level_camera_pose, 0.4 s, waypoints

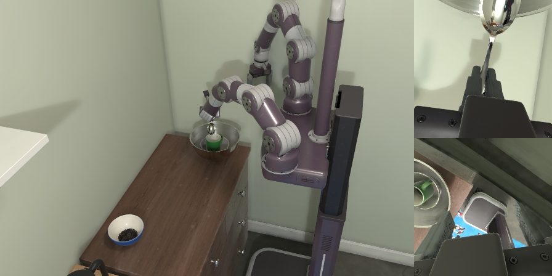R 206 1007 1786, -4 100 8, 92 0 40, 94. L -34 1090 1713, 6 49 87, -100 -2 8, 10. Camera 1349, -3 59 81, 100 5 0
R552752696496600508592500540094 L492773678506549587400498508010

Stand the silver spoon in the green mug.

L492772681506546588400500507000
